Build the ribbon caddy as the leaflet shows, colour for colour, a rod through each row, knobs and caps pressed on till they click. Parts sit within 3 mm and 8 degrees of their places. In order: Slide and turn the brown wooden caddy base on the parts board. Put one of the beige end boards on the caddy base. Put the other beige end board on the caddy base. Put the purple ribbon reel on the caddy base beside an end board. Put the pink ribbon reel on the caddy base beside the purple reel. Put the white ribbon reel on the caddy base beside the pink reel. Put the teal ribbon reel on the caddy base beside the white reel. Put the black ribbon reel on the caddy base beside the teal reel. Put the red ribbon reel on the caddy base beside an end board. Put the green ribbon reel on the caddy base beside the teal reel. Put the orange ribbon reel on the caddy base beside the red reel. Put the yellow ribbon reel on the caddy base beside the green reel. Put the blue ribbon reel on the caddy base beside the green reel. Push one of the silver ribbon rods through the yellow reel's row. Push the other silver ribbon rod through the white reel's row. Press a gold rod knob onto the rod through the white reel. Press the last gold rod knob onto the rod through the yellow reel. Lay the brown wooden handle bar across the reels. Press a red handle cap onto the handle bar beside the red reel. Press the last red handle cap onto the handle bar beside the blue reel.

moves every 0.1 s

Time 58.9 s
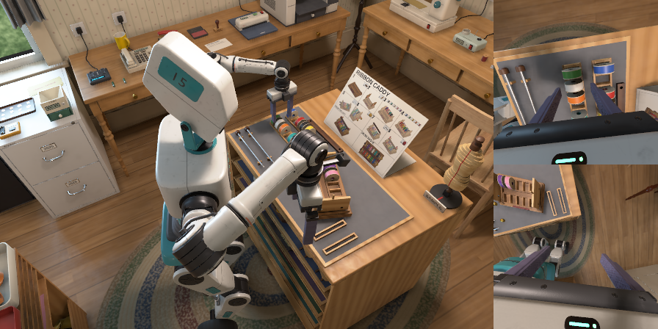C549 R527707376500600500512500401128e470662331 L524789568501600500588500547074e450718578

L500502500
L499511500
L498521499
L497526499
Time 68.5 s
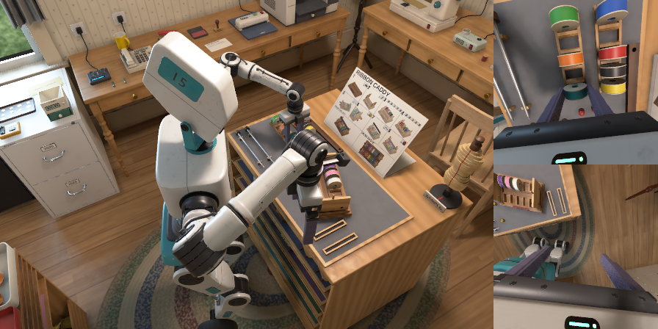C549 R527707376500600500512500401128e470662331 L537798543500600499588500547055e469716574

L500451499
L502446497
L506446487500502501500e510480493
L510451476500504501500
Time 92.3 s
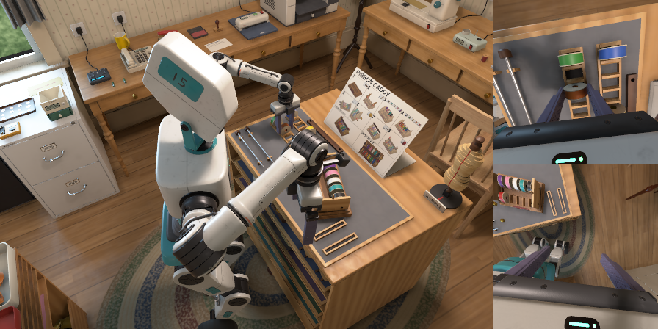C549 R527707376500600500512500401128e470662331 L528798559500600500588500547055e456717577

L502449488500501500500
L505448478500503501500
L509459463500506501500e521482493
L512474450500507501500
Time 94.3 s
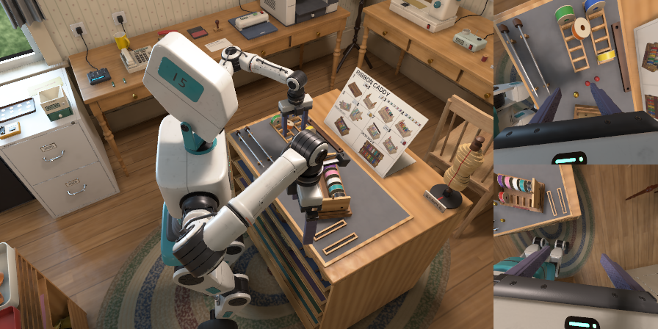C549 R527707376500600500512500401128e470663332 L534776531500600501595500532074e471709572

L484514553500494500500
L485515553500494500500
L486517552500494500500
L485516552501495500500
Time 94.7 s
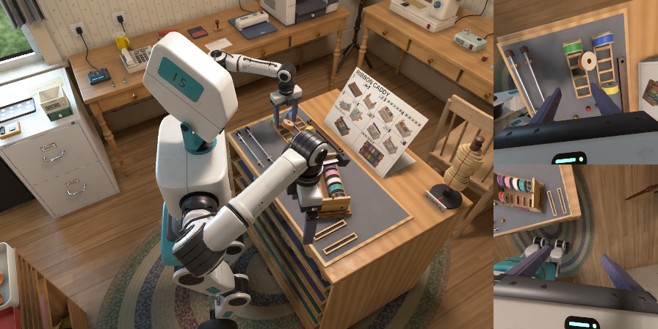C549 R527707376500600500512500401128e470663331 L526783554500600500591500541074e455715577

L485514552501495500500
L486511544501495500500
L489508533501496501500
L494504518
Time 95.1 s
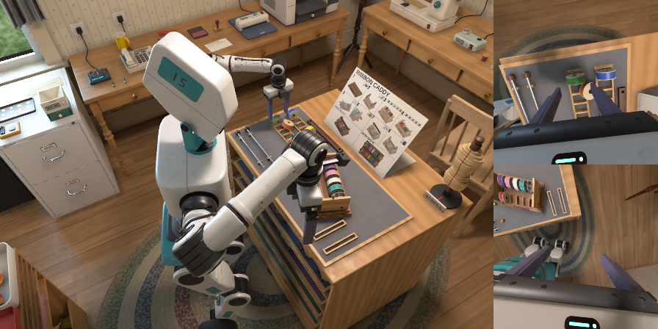C549 R526707376500600500512500401128e470663332 L520788573500600500588500547074e445719579

L498501506500499500500
hold
hold
L500513501
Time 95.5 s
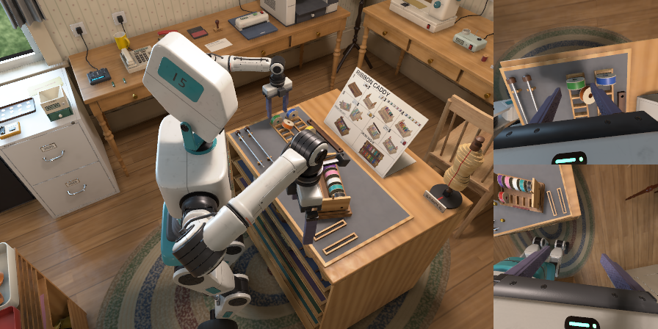C549 R527707376500600500512500401128e470663332 L519788575500600500588500548074e445719579

L499525502
L499530503
L500526502
L500516501500501499500
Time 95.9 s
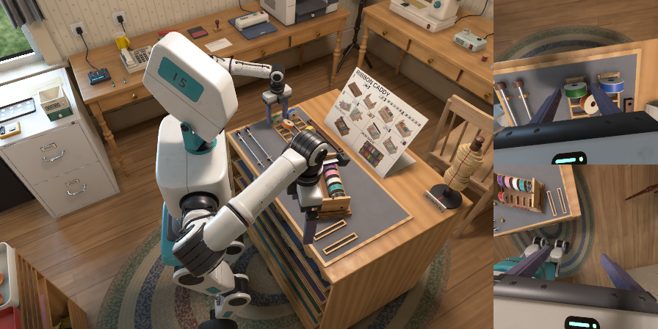C549 R527707376500600500512500401128e470662332 L519800576499600500588500548074e445720579

hold
hold
L500500500500500500470
hold
hold
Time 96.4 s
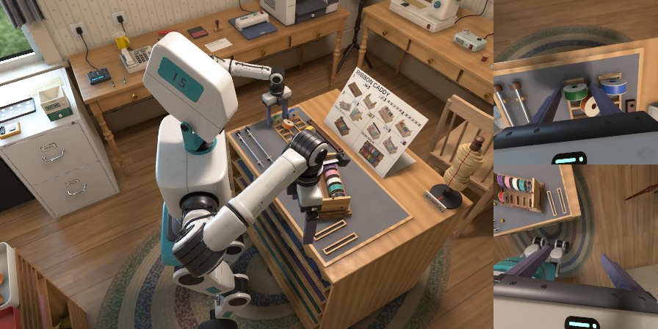C549 R527707376500600500512500401128e470662332 L519801576500600500588500547074e445720579

hold
hold
hold
hold
hold
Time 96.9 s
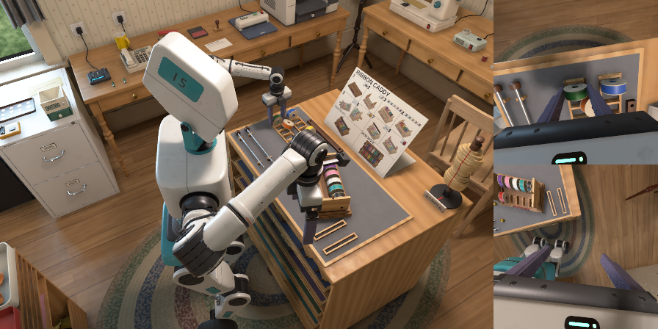C549 R527707376500600500512500401128e470662332 L519801576500600500588500547055e445720579

L501482499
L502463498
L502452489e501492499
L503450478500502501500e507490498
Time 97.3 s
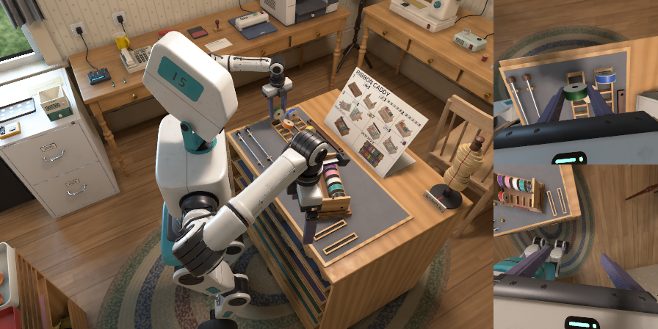C549 R527707376500600500512500401128e470662331 L520788574501600500588499547055e444719579

L508460463500504501500e515489498
L512475452500505501500e524487496
L515487445500506500500
L516494442500506500500
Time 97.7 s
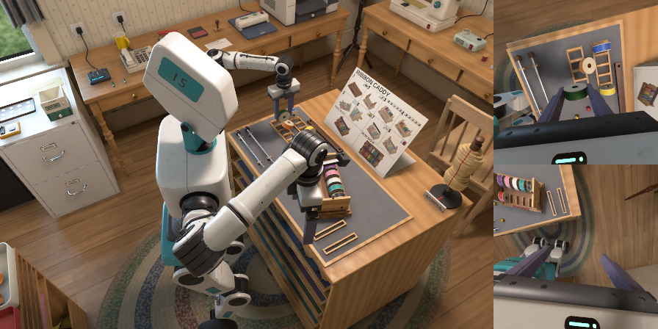C549 R527707376500600500512500401128e470663332 L526775551500600501592499539055e454713577

L515497441499506500500
L515497442499506500500
L514496442499506500500e538486483
L514496442499506500500e539485479
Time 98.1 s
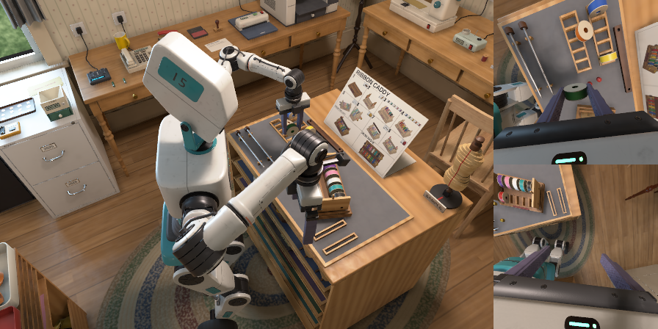C549 R527707376500600499512499401128e470662332 L533773526500600501595500531055e472708572

L514495442499506500500e540487475
L515495442499506500500e540489471
L515495441499506499500e538488467
L515495441499506499500
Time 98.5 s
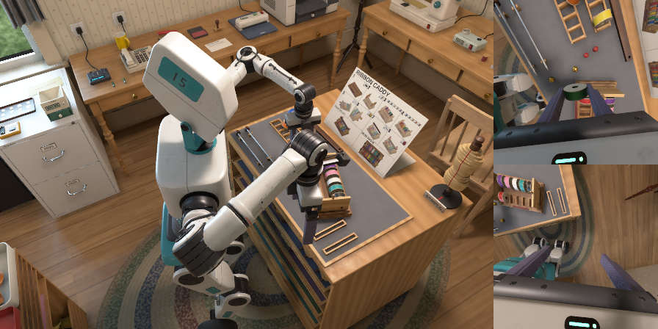C549 R527707376500600499512499401128e470662332 L540772504500600501597500523055e490702559

L515496440499506499500
L515498440499506500500
L515500440500506500500
L516504442500506499500e527500450
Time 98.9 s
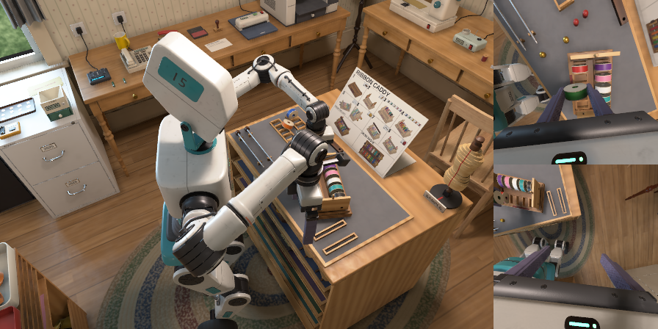C549 R527707376500600499512499401128e470662332 L548771474499600501599501513055e506700539

L514519451499506499500e521506457
L512536462499504499500
L508542478499502499500
L503538492
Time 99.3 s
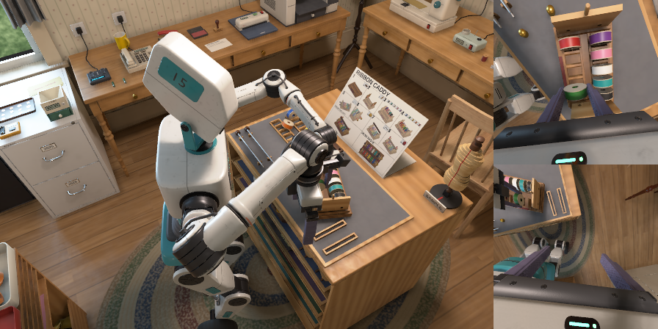C549 R527707376500600500512499401128e470662332 L553785460499600501600501508055e515706524

L500523500
hold
hold
hold
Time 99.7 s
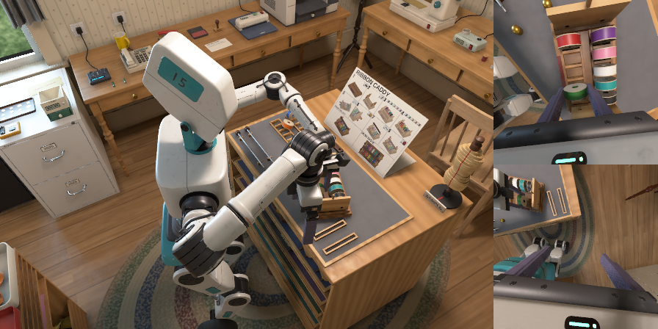C549 R527707376500600500512500401128e470662331 L552789460500600500600500508055e515709524

L501506501
L502512502501501500500
L501514502
L500512501500500500514
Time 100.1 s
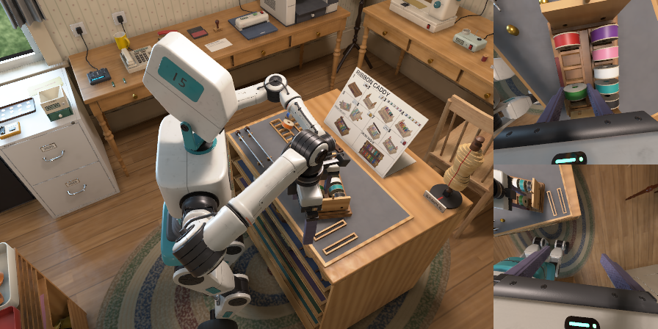C549 R527707376500600500512500401128e470662331 L553794461500600501600500507055e516711523

L500507501499500500512
hold
hold
L500500499
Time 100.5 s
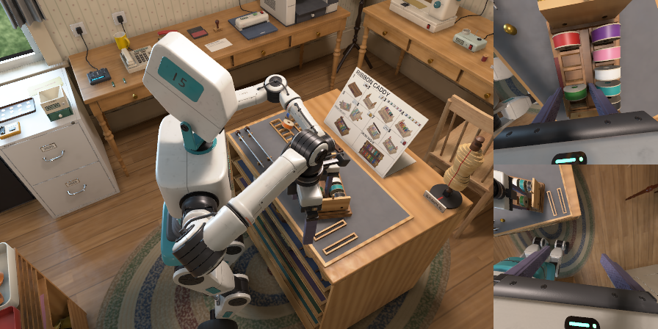C549 R527707376500600500512500401128e470662331 L553795461500600500600500507066e516712524

hold
hold
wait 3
L500482500e498488501
L499462501e497479501
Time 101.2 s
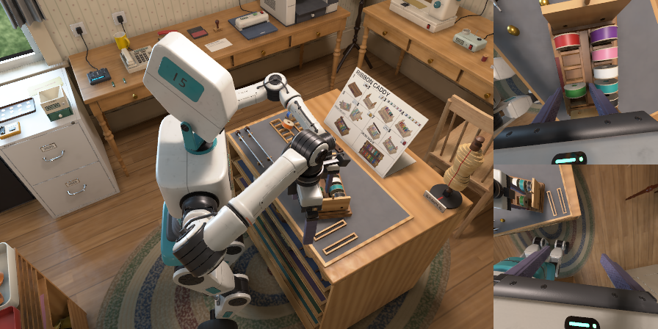C549 R527707376500600500512500401128e470662332 L553789461500600500600500507067e515710524

L499448502e495473502
L499444506501501500504
L498451521504505498500
L496464539507510496500
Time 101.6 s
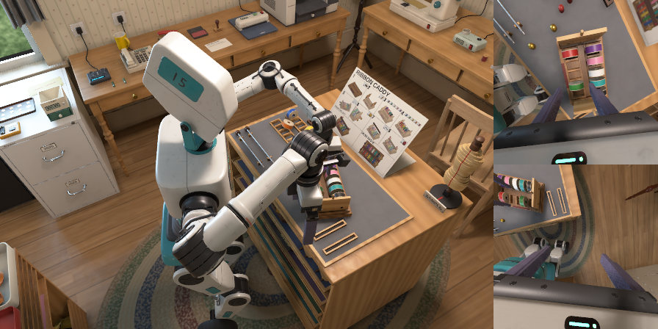C549 R527707376500600500512500401128e470662331 L552768467503600504600497501070e512699527

L494486552509514495500
L492504559510517495500e480496539
L492514562511517495500e477500540
L493516561511517494500e475504539
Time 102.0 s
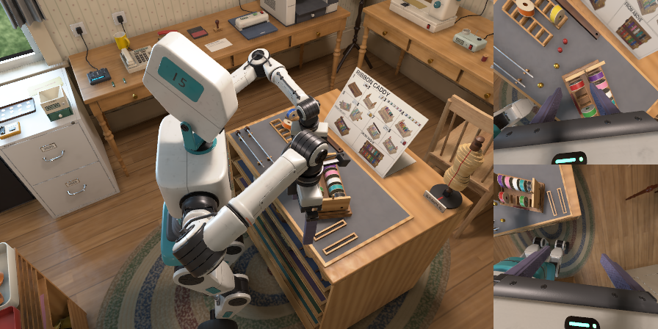C549 R527707376500600500512500401128e470662331 L548769493514598517597491476071e502696544

L492516560511517494500e472507539
L491515561511516495500e468510540
L491516560511516495500e464512539
L492517559511517494500e459515537
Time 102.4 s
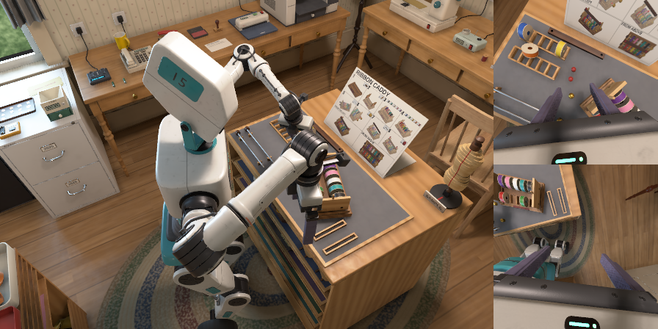C549 R527707376500600500512500401128e470662331 L544776520528592527586489450071e487701561

L492517558511517494500e454519535
L492515558511516494500e447522533
L492515559511516494500e440525529
L491515559511517494500
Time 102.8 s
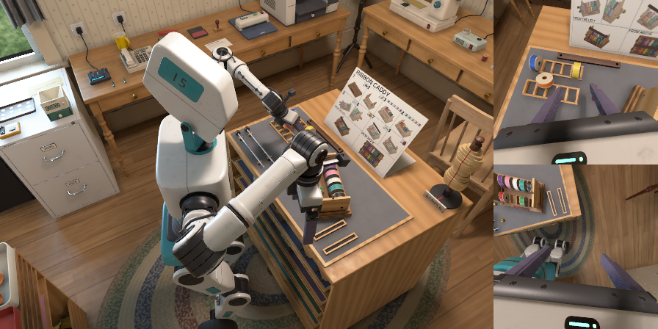C549 R527707376500600500512500401128e470663332 L539783545544584532569492428071e462710575

L491515558511517494500
L492516556511516495500
L493513550510514495500
L494509540508511496500
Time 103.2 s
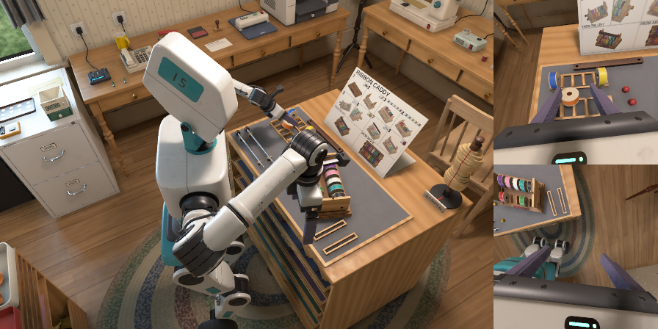C549 R527707376500600500512500401128e470663332 L536789566556576532552498414071e432724578

L497504522504506497500
L500501507
hold
hold
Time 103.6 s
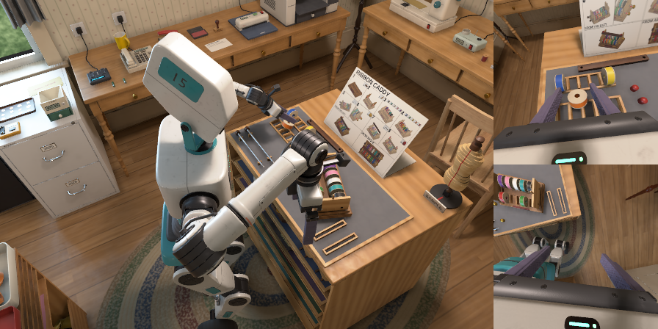C549 R527707376500600500512500401128e470663332 L535790572560574532547500412071e425726577

L498511499
L498522498
L498526498500499501500e512493503
L498523499e513493502
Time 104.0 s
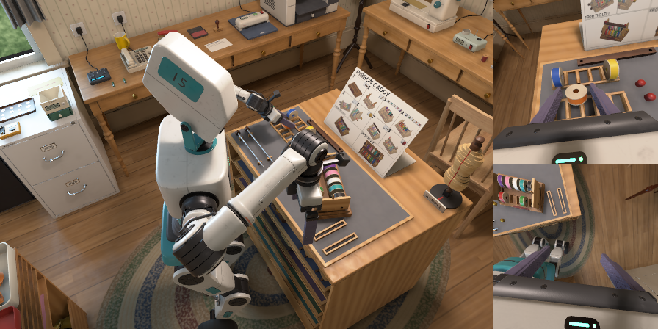C549 R527707376500600500512500401128e470662332 L534799571559574532548501412071e428724577

L499514499
hold
hold
L500500500500500500474
hold
